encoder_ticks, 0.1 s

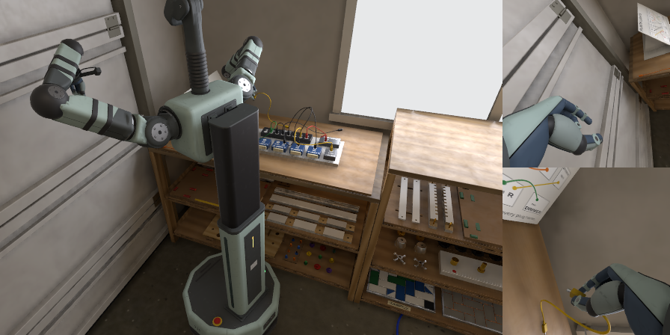R joints 139 58 0 98 68 33 -1, 345 -641 221, -30 -38 -88, 44 -87 22, 1, tips 16 30 105, 14 50 106, 5 38 52, -8 36 47. L joints 163 56 56 114 69 -25 -49, 435 244 502, 0 0 -100, -93 36 0, 11, tips 13 -23 105, 13 -56 105, 5 -36 62, -8 -34 55. Torso joints 840. Base. Camera -792 718 996, 53 -61 -58, -77 -64 -3
3633,2711,2044,3167,2819,2418,2034,1,16,30,105,14,50,106,5,38,52,-8,36,47,3905,2683,2688,3345,2837,1762,1485,11,13,-23,105,13,-56,105,5,-36,62,-8,-34,55,840,0,0,2048

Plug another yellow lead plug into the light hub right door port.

3603,2671,2009,3217,2845,2384,2086,0,16,40,102,15,39,103,5,38,52,-8,36,47,3906,2681,2688,3340,2838,1759,1483,11,14,-22,104,13,-56,105,5,-36,62,-8,-34,55,839,0,0,2048
